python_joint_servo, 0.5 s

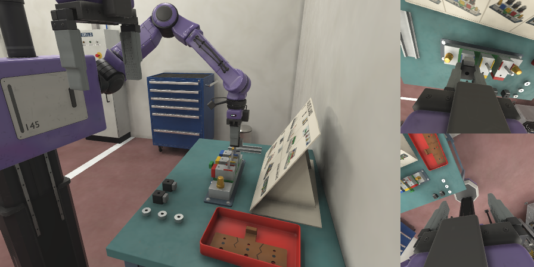R joints 145 23 60 83 99 117 -171, 478 -105 424, 0 0 -100, 0 -100 0, 94. L joints 146 34 -3 97 -20 -56 27, 495 418 132, 0 0 -100, 18 -98 0, 29. Torso joints 799. Base. Camera 773 -366 468, -44 82 -35, 88 47 -2
right.servo_j([2.524, 0.410, 1.053, 1.443, 1.727, 2.042, -2.987])
right.gripper.move(0.094)
left.servo_j([2.545, 0.592, -0.053, 1.694, -0.353, -0.983, 0.478])
left.gripper.move(0.029)
torso.move(0.799)
base.move(0.000, 0.000, 0.000)

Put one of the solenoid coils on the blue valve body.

left.servo_j([2.529, 0.594, -0.051, 1.690, -0.359, -0.969, 0.474])
left.gripper.move(0.023)
